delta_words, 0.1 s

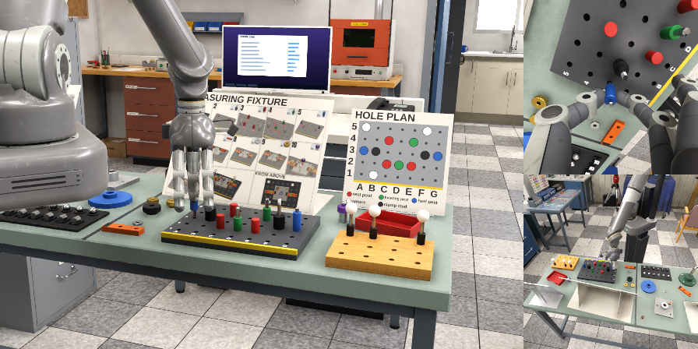R -149 376 1238, 1 100 -3, 12 -3 -99, 12, tips 0 -19 175, 30 95 176, 0 16 177, -30 94 176. Base. Camera 440, 0 26 97, 100 -1 0

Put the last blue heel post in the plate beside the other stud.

R right 1 down 1 tipaway 0 close 11t500514494i500500500m500478490r500500500 B500500500
